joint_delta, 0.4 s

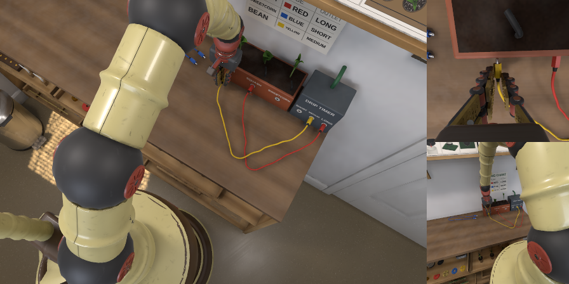R joints -8 33 30 81 0 34 7, 659 86 64, 4 0 -100, 2 -100 0, 12. Torso joints 330. Base. Camera 140 -157 986, 31 15 -94, 53 -85 4

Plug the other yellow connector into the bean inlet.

R499503495493500509501488
